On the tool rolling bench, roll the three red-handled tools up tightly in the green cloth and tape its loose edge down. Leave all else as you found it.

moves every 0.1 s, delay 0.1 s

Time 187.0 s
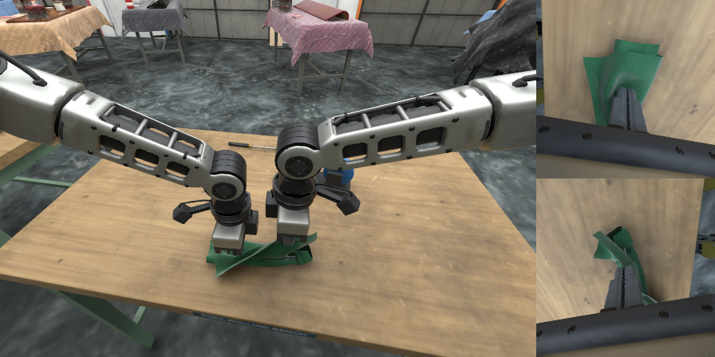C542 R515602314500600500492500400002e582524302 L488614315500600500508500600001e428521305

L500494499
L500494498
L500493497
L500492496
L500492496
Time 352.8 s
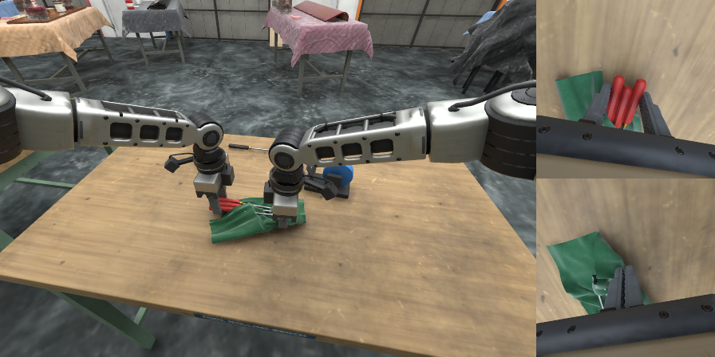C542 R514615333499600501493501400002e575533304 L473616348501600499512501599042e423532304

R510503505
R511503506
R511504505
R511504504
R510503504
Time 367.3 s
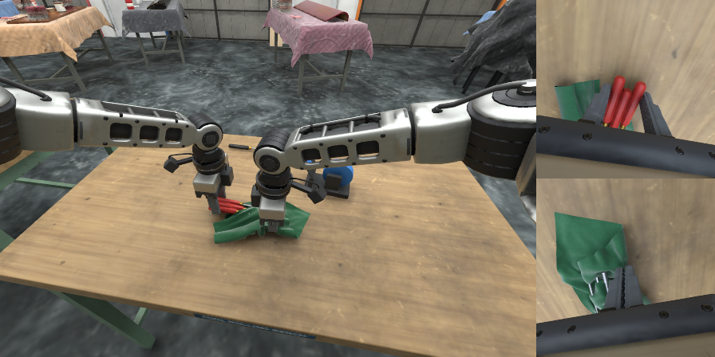C542 R507614330500600500492500400002e570534305 L472616348500600499512501599042e423532304

hold
R500500500
hold
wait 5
R499500500
R496500502
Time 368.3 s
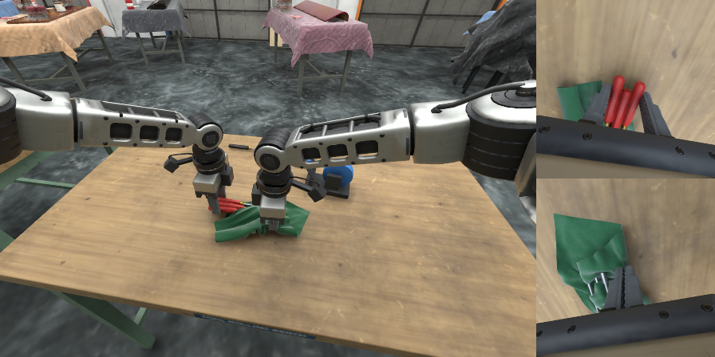C542 R507614331500600500492500400002e570534305 L472616348500600499512501599042e423532304

R493500503
R492500503
R491500503
R491500503
R491500502
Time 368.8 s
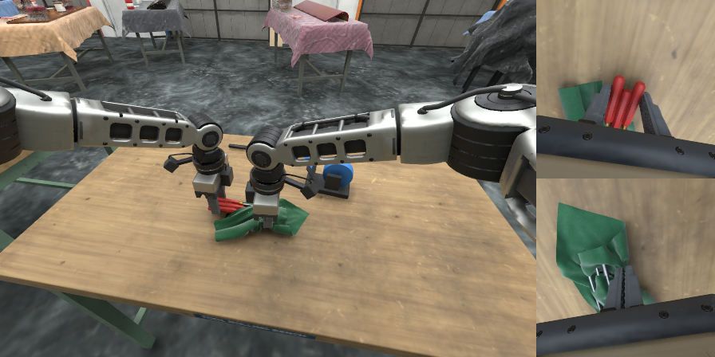C542 R504614333501600500492500400002e566535306 L472616348500600499512501599042e423532304

R490500501
R489500500
R489500500
R488500499
R490499498
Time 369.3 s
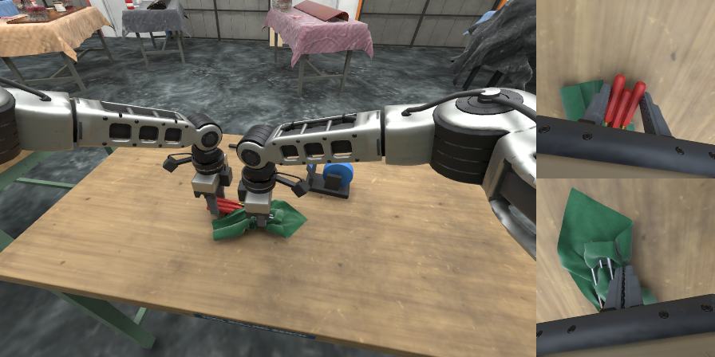C542 R500614333501600500492500400002e561536306 L471616348499600499513501599043e423532304

R491499497
R493499497
R494499496
R494499496
R495499496
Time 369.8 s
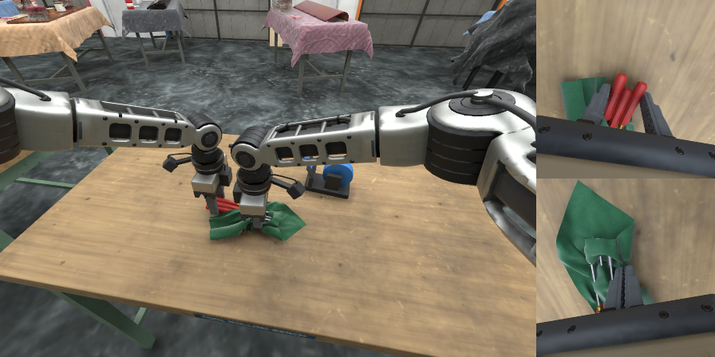C542 R498614332502600500492500400002e560536306 L471616348499600499513501599044e423532304

R495499495
R495499495
R495499494e500495500
R495499494
hold
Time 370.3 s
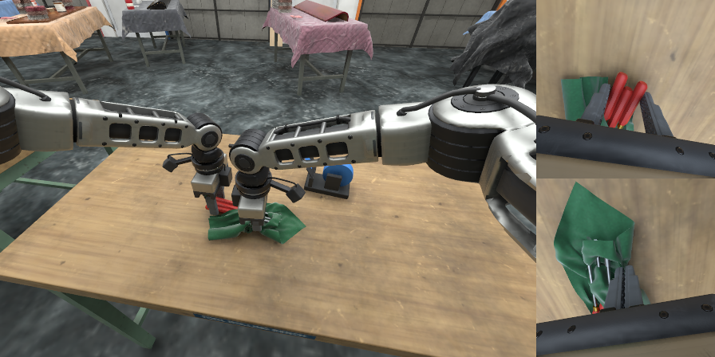C542 R498614330502600500492500400002e561535306 L471616348499600499513501599045e423532304

R495500498
hold
hold
hold
hold
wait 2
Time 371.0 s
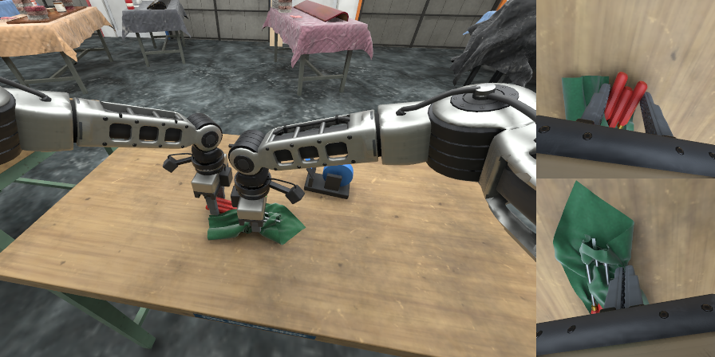C542 R498614329501600500492500400002e560535306 L471616348499600499513501599044e423532304

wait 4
R501500502
R505500506
R507501507
R507501506
R508502504
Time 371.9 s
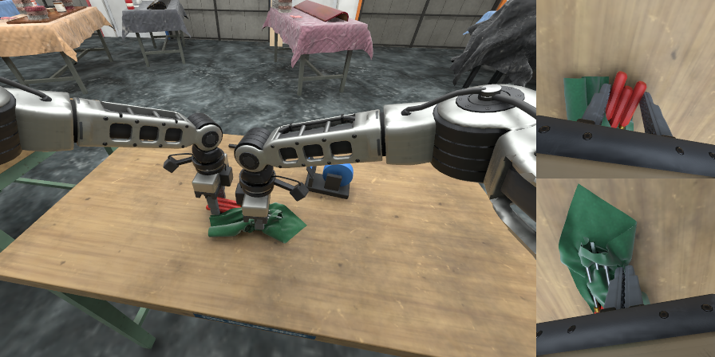C542 R500615332500600500492500400002e563535306 L472616348500600499512501599043e423532304

R509503501
R510504500
R510505500
R510505499
R510504499
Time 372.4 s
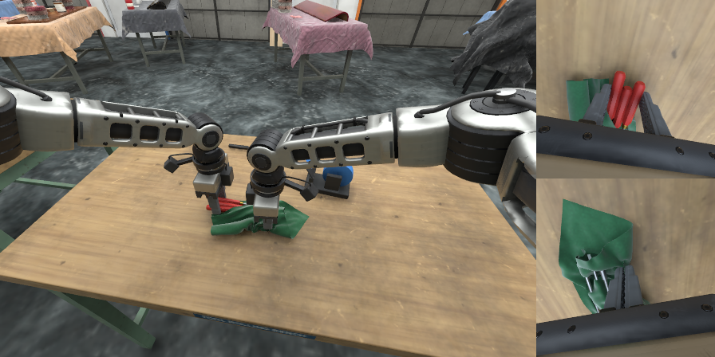C542 R505617333500600500492500400002e568536305 L472616348500600500511500599041e423532304

R508504499
R506504499500500500514
R504502499500500500507
R502501499
R501501499500500500506
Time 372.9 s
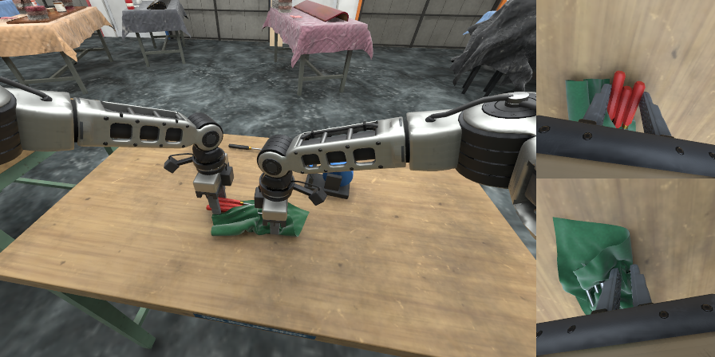C542 R509618332500600500492500400008e570537305 L472616348500600500511500599041e423532304

R501500499
R500495498
R500488497
R500483497
R501481497500500500503e503486499 Le500499500
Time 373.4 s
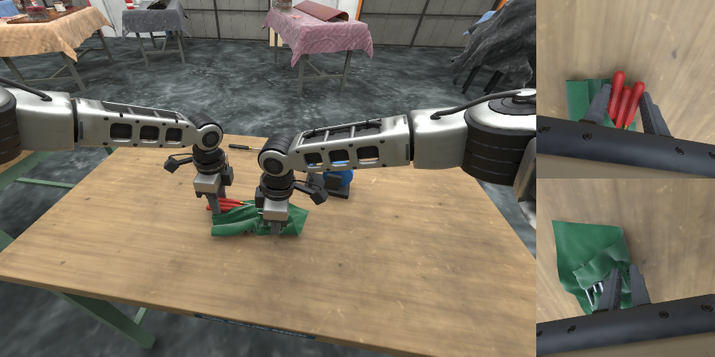C542 R509615331500600500492500400014e572534305 L472616348500600500511500599041e423532304

R505483499
R508485501500500500503
R512487503
R515488505
R515491507
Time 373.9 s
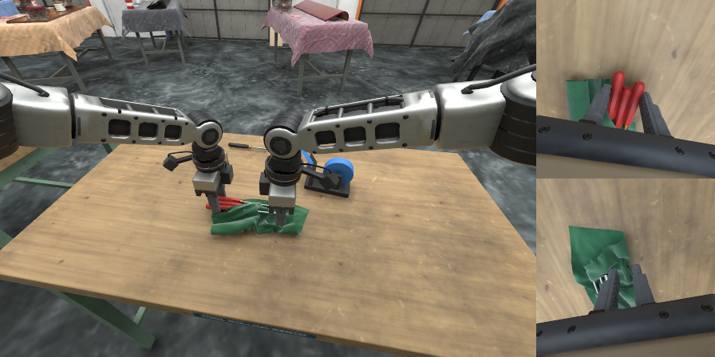C542 R513605331500600500492500400020e577527304 L472615348500600500511500599041e423530304

R514495508500500500503
R512498509
R511499509
R510501510
R510502512
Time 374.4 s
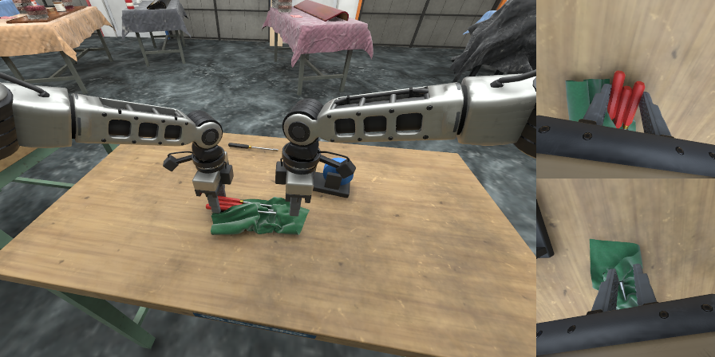C542 R520603336499600500492500400023e581528303 L472615348500600500511500599041e423530304

R510503513
R509503513500500499504
R505502508
R501501502500500500500
R500500500500500500497
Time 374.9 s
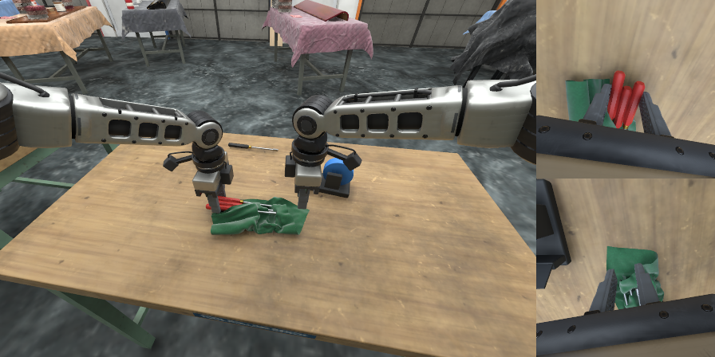C542 R524604342500600500492500400027e581529303 L472615348500600500511500599041e423530304

R500500500
hold
hold
hold
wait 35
R499500501500500500505
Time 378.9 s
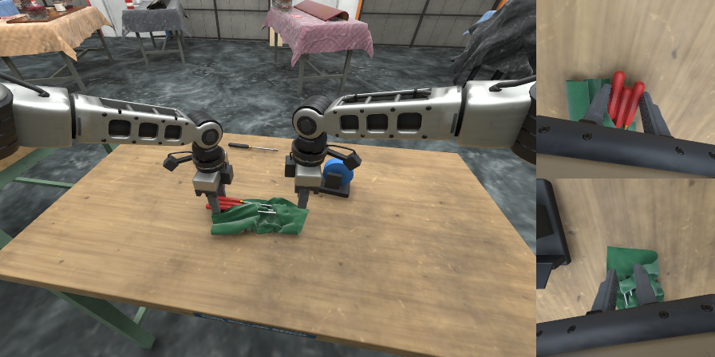C542 R524604342500600500492500400024e581529303 L472615348500600500511500599041e423530304

R495503502e493499502
R491505504
R490506505
R490507504
R492507503
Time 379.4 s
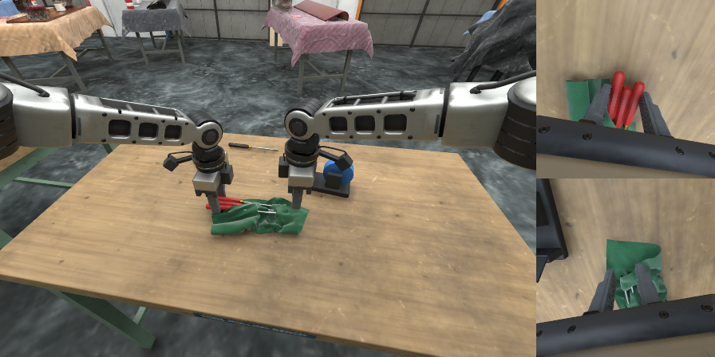C542 R520607344500600500492500400029e576531304 L472615348500600500511500599041e423530304

R495507503
R497507502
R498508502
R499509501
R499509501
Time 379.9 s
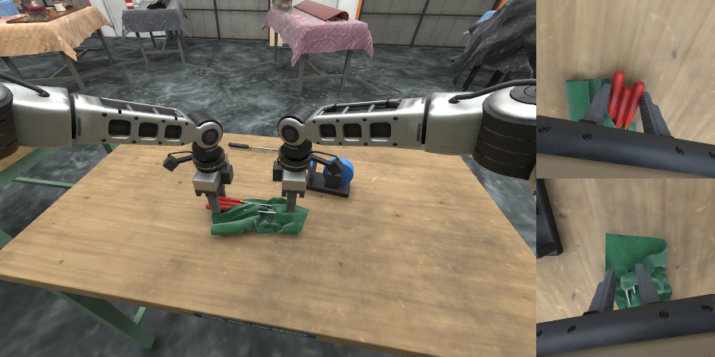C542 R518611345500600500492500400029e573534305 L472615348500600500511500599041e423530304

R499509500
R498508500
R498506500
R499504500
hold
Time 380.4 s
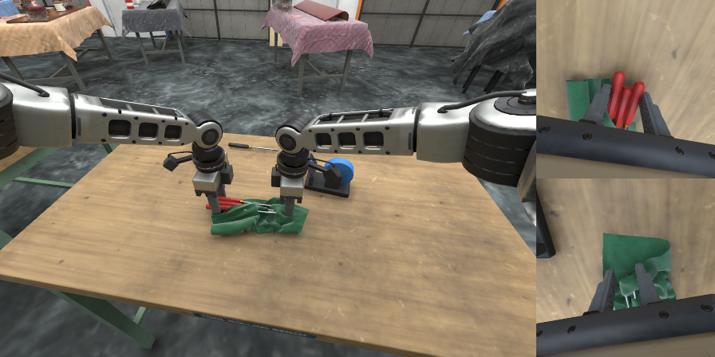C542 R517615345500600500492500400029e572536305 L472615348500600500511500599041e423530304

hold
R500499500500500500495
hold
R500500500
hold
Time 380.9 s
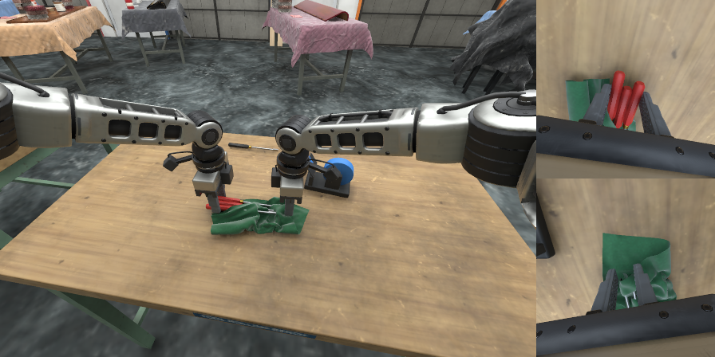C542 R517615345500600500492500400024e572536305 L472615348500600500511500599041e423530304

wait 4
R500500500500500500495
hold
hold
hold
R500500500500500500495
hold
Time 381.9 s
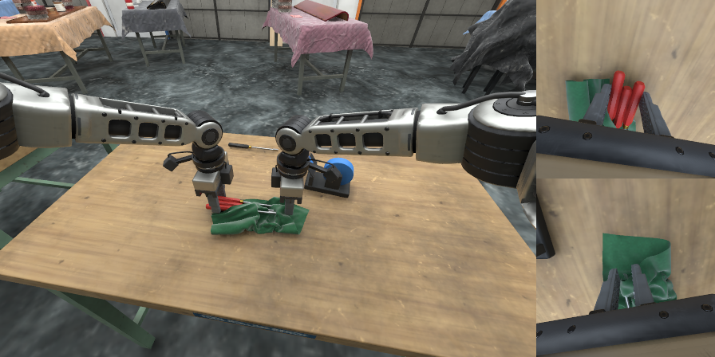C542 R517615345500600500492500400013e572536305 L472615348500600500511500599041e423530304

hold
hold
R500500500500500500496
hold
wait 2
R500500500500500500497
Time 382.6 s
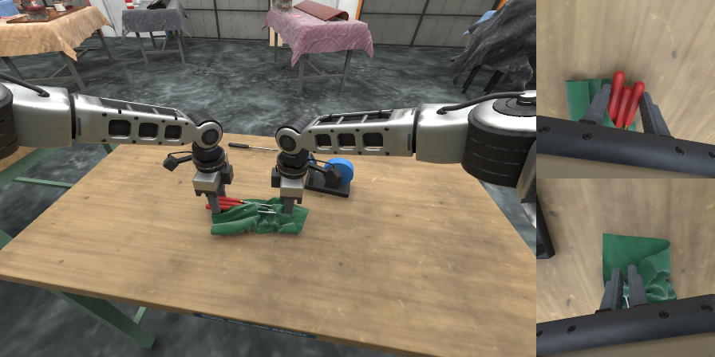C542 R517615345500600500492500400009e572536305 L472615348500600500511500599041e423530304

hold
R500500500500500500505
hold
R500500500500500500497
R500500500500500500497
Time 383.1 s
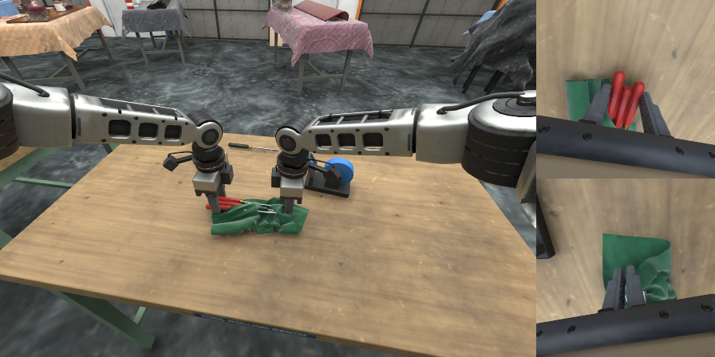C542 R517615345500600500492500400005e572536305 L472615348500600500511500599041e423530304

hold
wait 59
R501496500500500500507
R501493499500500500508
R502492499
R503494498500500500504
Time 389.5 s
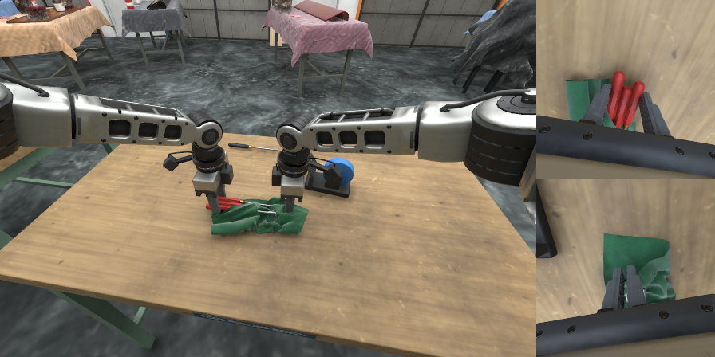C542 R518613345500600500492500400006e573535305 L472615348500600500511500599041e423530304

R505495498
R506495499500500501504
R506495498500500504500e513494497 L499498499
R507496496501500506504 L499495498e497499499
R510496495501500507500 L498494497
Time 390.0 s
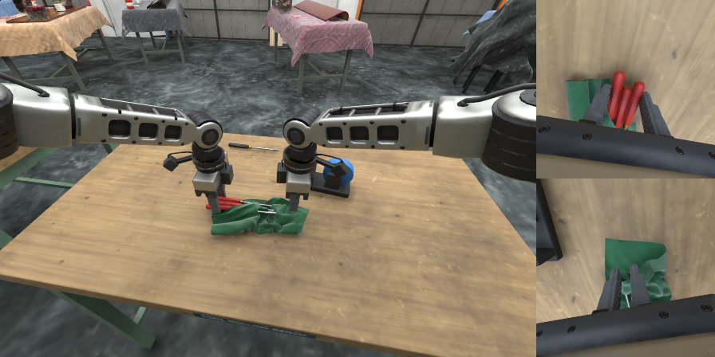C542 R521611344496600500492500400018e580534303 L472615348500600500511500599041e423531304

R512495494501500508504 L498492496
R513494494501500509500e527496490 L499489496
R513497493500500508504 L498491495
R511499494500500508500 L498493496
R508499495500500508500 L498495496
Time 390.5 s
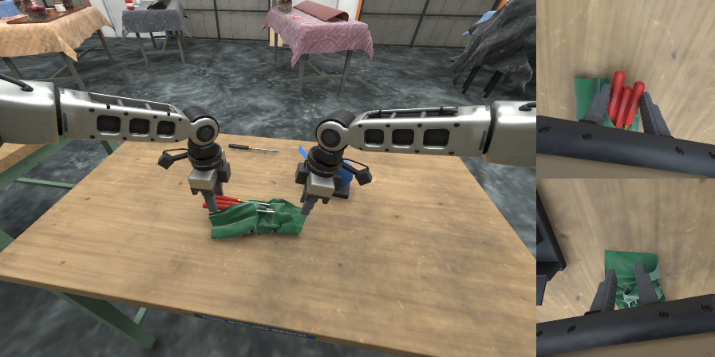C542 R527610341481598502492500400026e594534298 L471611346500600500511500599041e420528303

R505498496501500507500 L499493497
R502499497501500507500 L500494496
R502502497500500508500 L499495496
R501503497500500508500 L499496496
R500503498501500508500 L499496496
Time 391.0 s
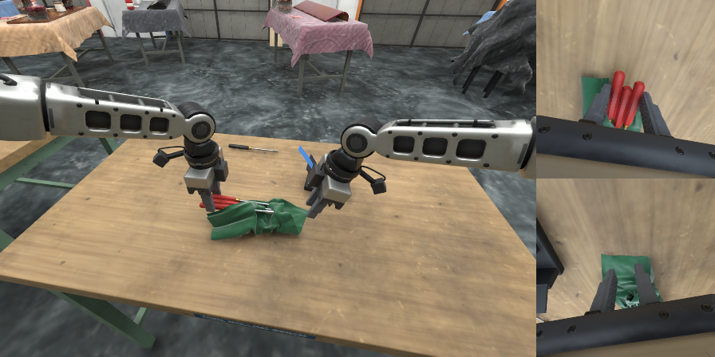C542 R530609339467594502492500400026e602538293 L470608344500600500511500599041e418526302

R500502499501500507500 L499496497
R500501499 L500498498
R499500500500500501500
R499500500
hold
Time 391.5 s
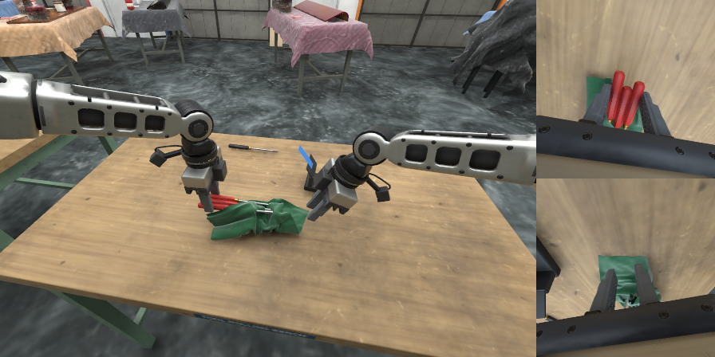C542 R529610338460591503492500400026e605540292 L470607343500600500511500599041e417525301

hold
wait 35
R495495501500500496503
R491490502499500492497
R489488501499500491500
R490490500499500491500
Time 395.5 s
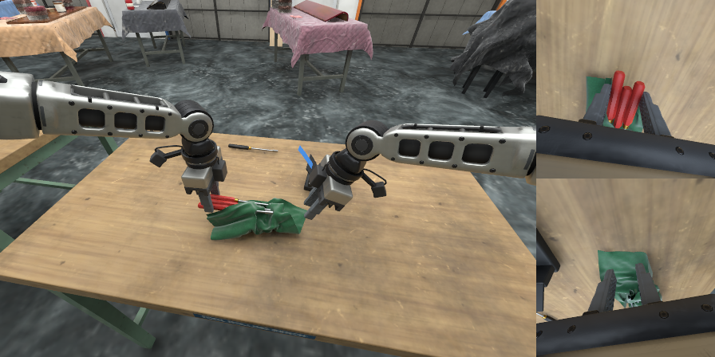C542 R527607338467594503492500400023e599536295 L470607343500600500511500599041e418525301

R491492501499500491500
R491493502499500491500
R490495501500500492500
R489496502500500493503e479490509
R489496502499500493500
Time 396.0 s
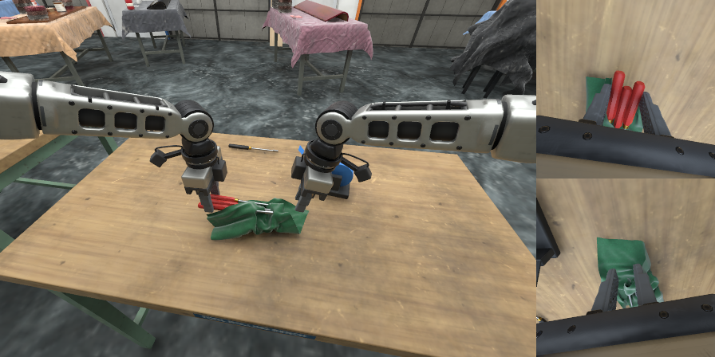C542 R521604339482598502492500400023e588531301 L470607343500600500511500599041e418525301

R489496501499500493500
R489498501499500494495
R490498502500500494500
R493498501500500493500
R495499500500500493500
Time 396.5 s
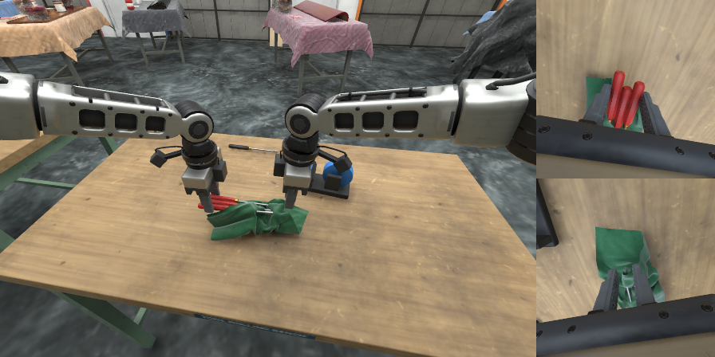C542 R515602340495600501492500400021e577528304 L470608343500600500511500599041e417526301

R497501500
R499504500
R499506500
R498508500
R498508500
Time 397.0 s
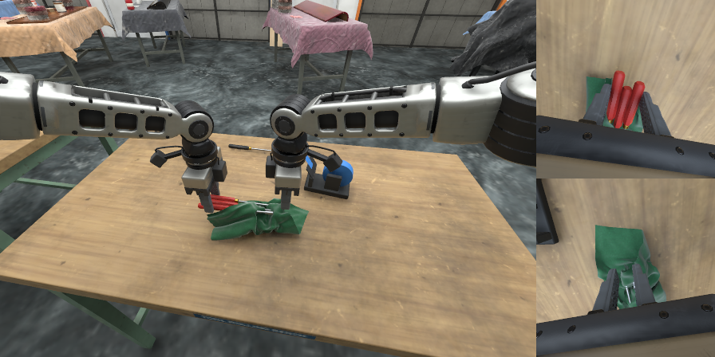C542 R514604340500600501492500400021e574529305 L470608343500600500511500599041e417526301

R499508500
R500506500
R500504500
hold
hold
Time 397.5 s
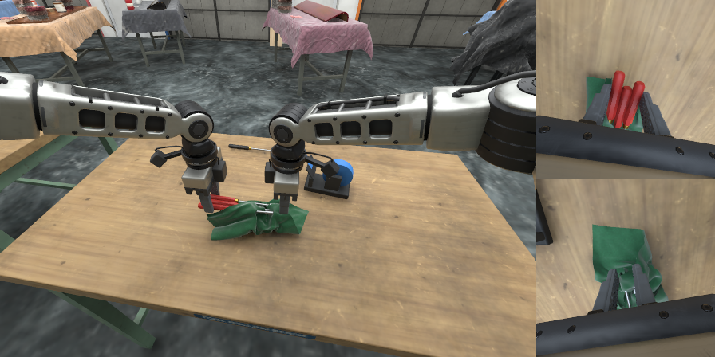C542 R514607340500600500492500400021e574531305 L470608343500600500511500599041e417526301

R500500500500500500496
hold
hold
hold
R500500500500500500495
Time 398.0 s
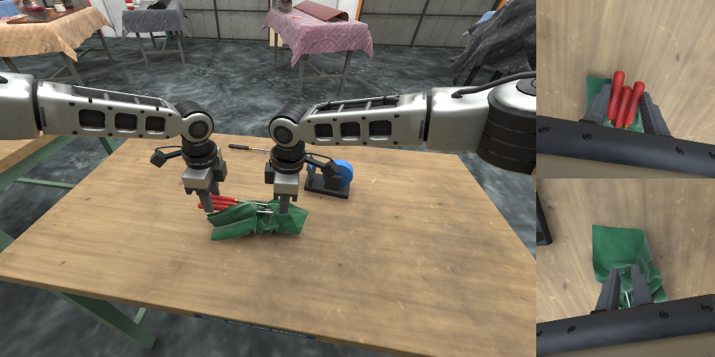C542 R514607340500600500492500400017e573531305 L470608343500600500511500599041e417526301

hold
hold
hold
R500500500500500500497
hold
hold
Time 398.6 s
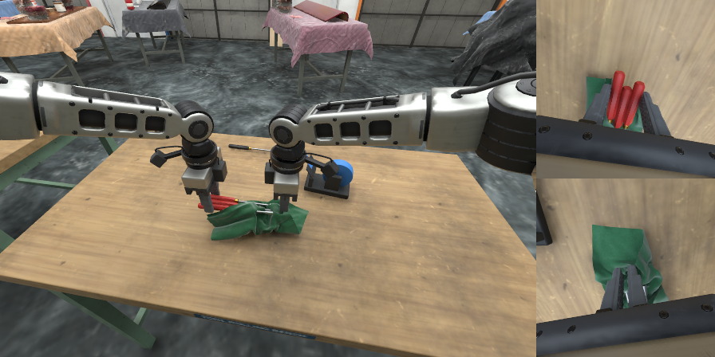C542 R514607340500600500492500400008e573531305 L470608343500600500511500599041e417526301

hold
R499500500500500500497
hold
R500500500
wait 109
R500493501500500500506
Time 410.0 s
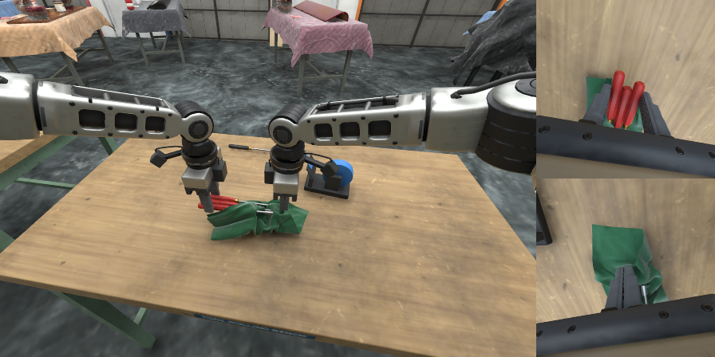C542 R514607340500600500492500400000e573531305 L470608343500600500511500599041e417526301

R500486501500500500508
R500486501
R501490500499500500503 L500499500501500500500
R500492499496500500500 L499500500504500500500
R498494498494500500503 L499500500506500499500
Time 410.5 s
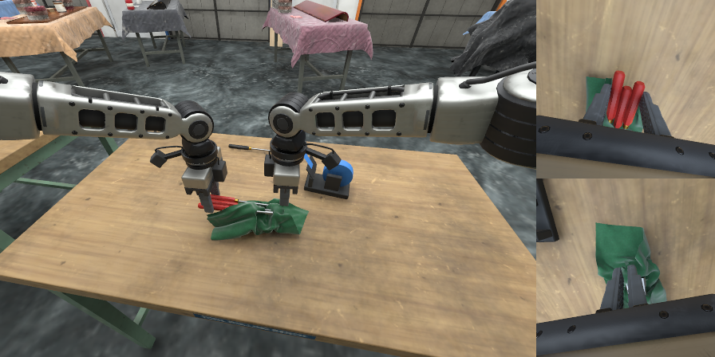C542 R514602340500600499492499400008e574529305 L470607343500600501511499599041e417525301

R495495497492500501500e491500501 L500500500507500499500
R495496496492500501500 L500500499508500499500
R495496496492500500500 L499499498508500499500
R494496496492500501505 L499499497508500499500
R495498497492500501500 L499500496508500500500
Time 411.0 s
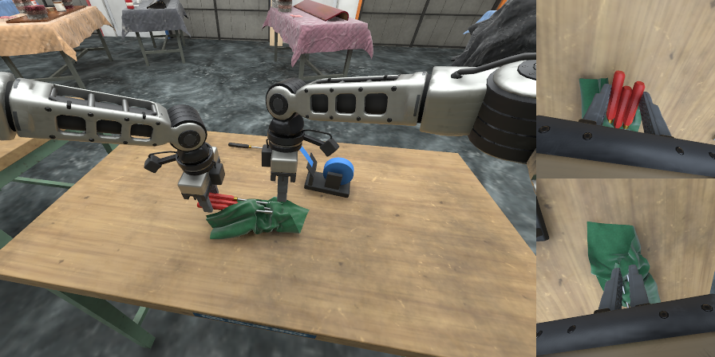C542 R511597338499599484492484402016e568529305 L470606342501599516511484598041e412523298

R496499498492500501500 L500499496508500499500e495494496
R496500498493500501500 L501500495508500499500
R497500499494500500500 L501500495508500499500
R498500501494500500500 L499500495508500499500
R499501502494500500504 L499499495508500499500
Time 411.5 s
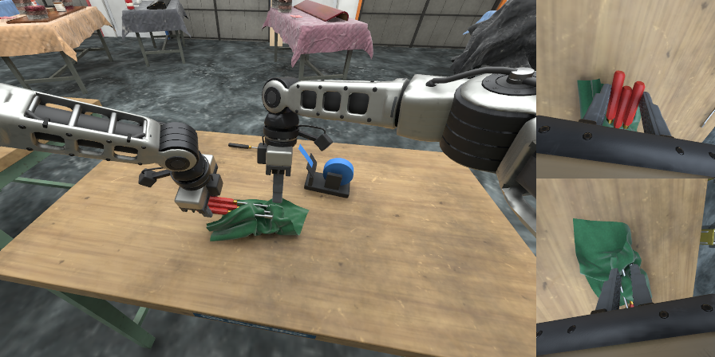C542 R509597337498596471493471405016e562532306 L470606340502595531510469594041e409522296

R499501501494500501500 L500499495507500499500
R499501501494500501500 L500499496507500500500
R499501501494500500500 L500499497508500500500
R498501501494500500500 L500499498508500499500
R499501501494500501500 L500500498508500499500
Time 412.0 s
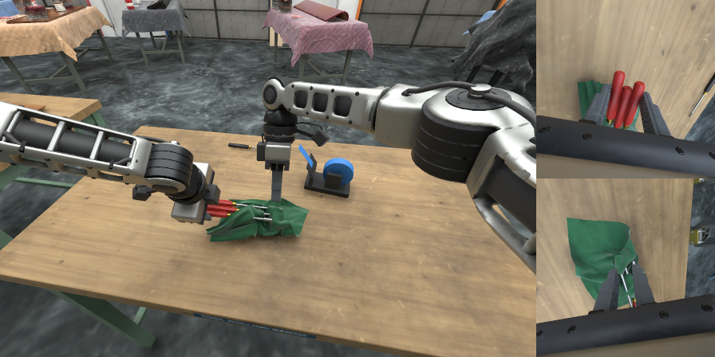C542 R508598338497591459493459409020e555536305 L470606338503589545510455589041e407523294

R500500500494500501505 L500500499507500499500
L500499500505500499500
R500500500499500500500
R500500500500500500497
hold
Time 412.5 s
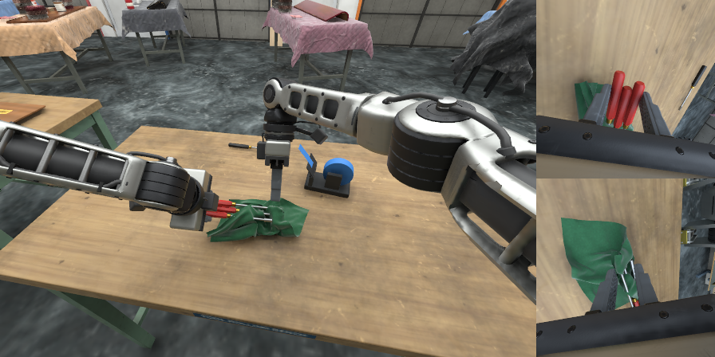C542 R508598338496588453493453412025e551538305 L470606337504585553509447584041e405525294

hold
hold
hold
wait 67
Re499505500
Re499509500
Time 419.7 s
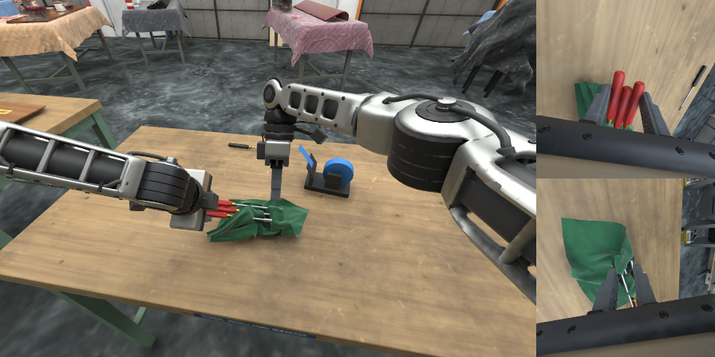C542 R508598338496588453493453412022e551540305 L470606337504585553509447584041e406525294

Re500510500
Re500510500
Re499510499
R502502500499500500500
R504505500498500500500
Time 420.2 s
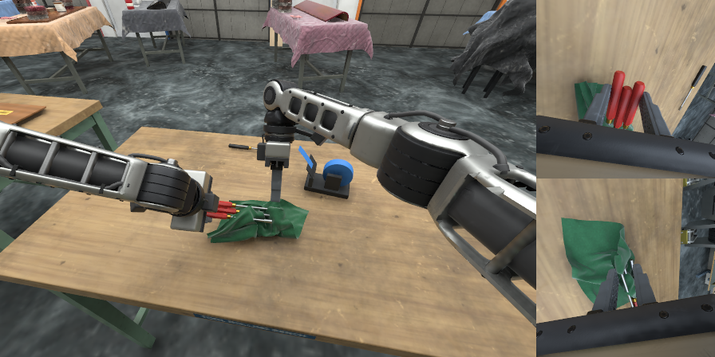C542 R509599338496588453493453412022e550545304 L470607337504585553509447584041e406526294

R505506501497500500500
R505506501496500500500
R504506500496500500500
R505505500497500500500
R505504499497500500500
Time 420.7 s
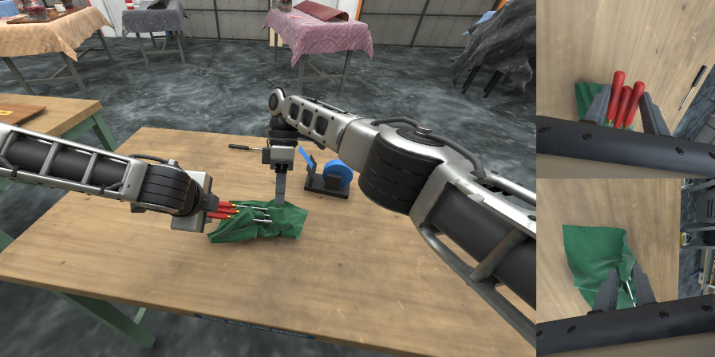C542 R511602339496585447493447416022e543546303 L470607337504585553509447584041e406526294

R504504498497500500500
R501505497498499500500
R500505498
R500506499
R500506499
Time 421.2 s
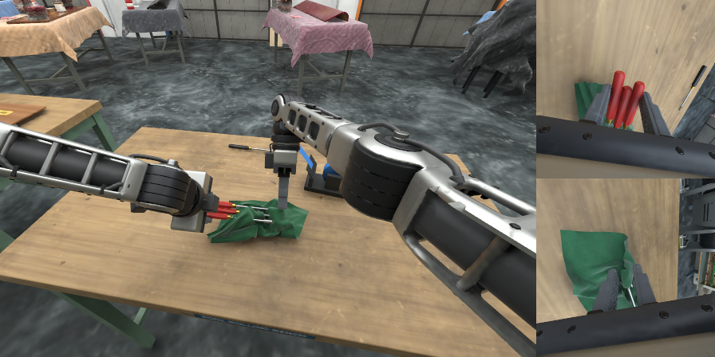C542 R512605337496583445494444417022e538547301 L470607337504585553509447584041e406526294

R499506498e510506502
R499505497e520506505
R500505497
R499504496
R499503497 L500500500
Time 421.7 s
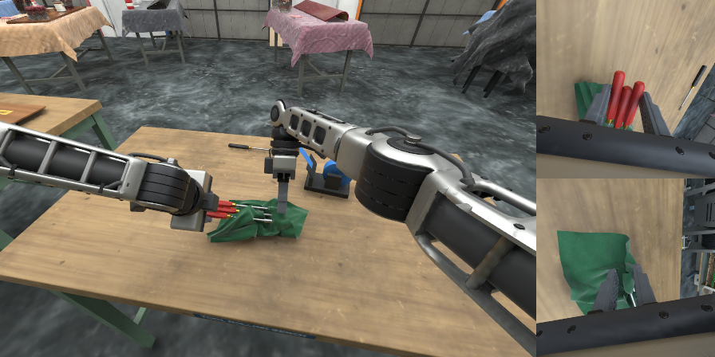C542 R512607336496583444494444417022e545549302 L470606337504585553509447584041e405525294

R500502498
hold
hold
hold
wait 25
R500500500500500500496
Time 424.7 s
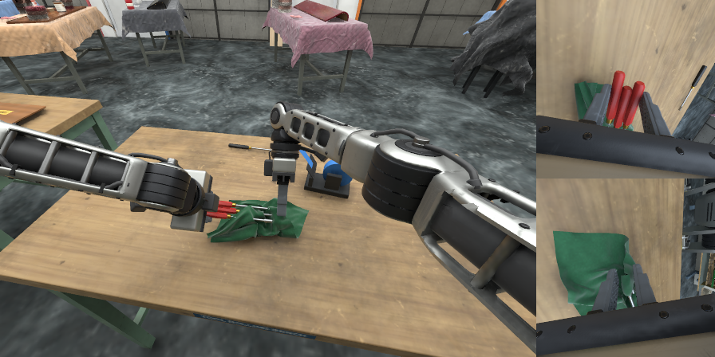C542 R512608335496583444494444417022e547549303 L470606337504585553509447584041e406525294

hold
hold
hold
R500500500500500500496
hold
R500500499500500500497
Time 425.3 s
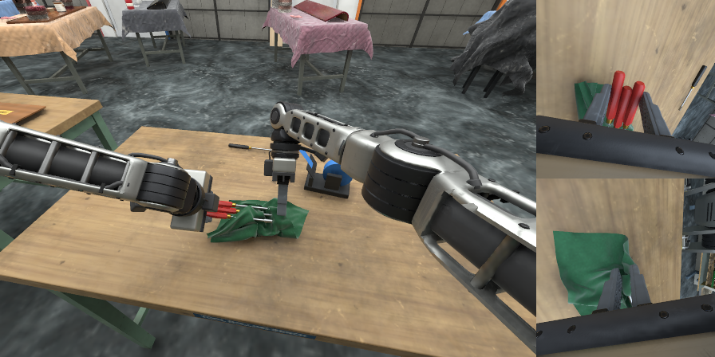C542 R512608335496583444494444417014e546549303 L470606337504585553509447584041e406525294

hold
R500501500
R500501500500500500497
hold
hold
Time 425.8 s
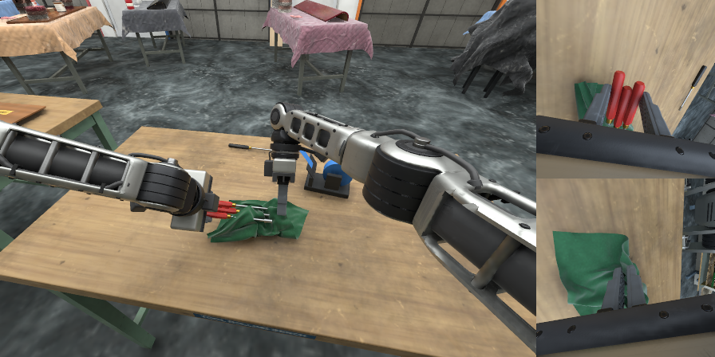C542 R512608335496583444494444417006e547549303 L470606337504585553510447584041e406525294

R500499500500500500497
hold
R499500500500500501505
R499500500500500501495
hold
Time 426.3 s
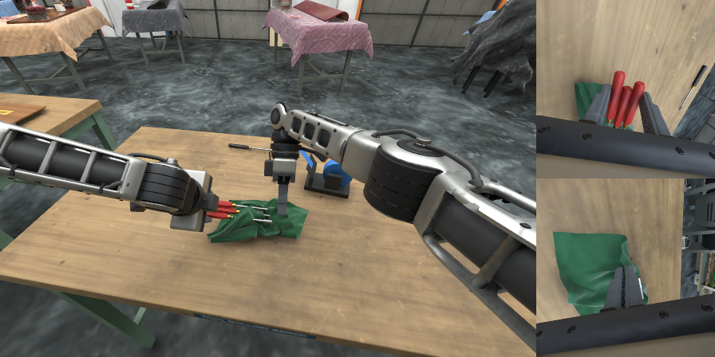C542 R512608335495583444494444417002e547549303 L470606337504585553510447584041e406525294

hold
hold
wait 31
R500499501 L500500499
R500497501 L500500498
R500496502 L500500497
